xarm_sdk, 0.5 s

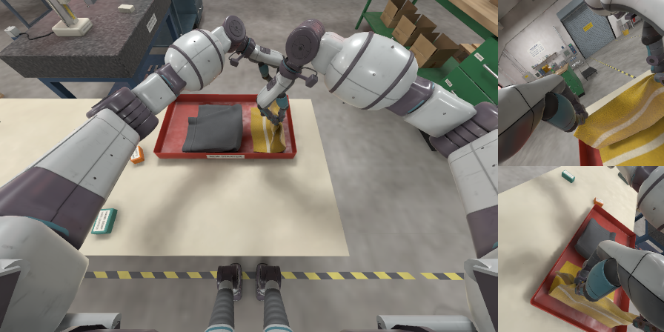R 624 -102 163, 1 -32 -95, 0 95 -32, 0, tips 20 44 154, 30 61 155, 5 62 154. L 825 -116 160, 0 -31 -95, 1 95 -31, 0, tips 19 -54 152, 31 -61 154, 5 -56 152. Base. Head 0 62. Camera 176 0 632, 47 0 -88, 0 -100 0
right.set_servo_cartesian([624.0, -102.3, 162.5, -161.3, 0.3, 179.9])
right.set_gripper_position(0)
right.move_thumb(19.7, 43.7, 153.7)
right.move_index(30.4, 61.3, 154.6)
right.move_middle(5.5, 61.8, 154.3)
left.set_servo_cartesian([825.3, -116.1, 160.3, -161.7, 0.1, 179.5])
left.set_gripper_position(0)
left.move_thumb(19.1, -54.0, 151.7)
left.move_index(30.6, -60.6, 154.3)
left.move_middle(4.7, -56.0, 151.7)
base.move(0.0, 0.0, 0.0)
head.move(0.0, 62.1)

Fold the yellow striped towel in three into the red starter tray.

right.set_servo_cartesian([624.3, -130.0, 144.7, -159.2, -0.2, 179.9])
right.move_thumb(26.7, 85.0, 135.5)
right.move_index(27.8, 35.5, 141.8)
right.move_middle(6.9, 49.6, 147.4)
left.set_servo_cartesian([825.3, -139.7, 144.8, -160.1, 0.0, 179.4])
left.set_gripper_position(3)
left.move_thumb(26.2, -86.9, 135.1)
left.move_index(27.8, -35.0, 141.6)
left.move_middle(6.8, -49.9, 147.8)
base.move(-0.1, 0.2, 0.0)
head.move(-0.1, 62.0)
